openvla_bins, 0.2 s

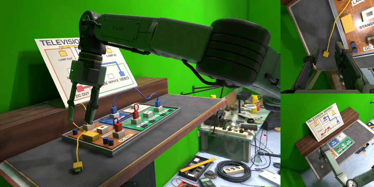R -166 62 588, -20 98 9, 84 12 53, 38. Base. Camera 308, -8 -97 -22

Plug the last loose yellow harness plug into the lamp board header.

126 139 110 97 147 100 81 128 128 128
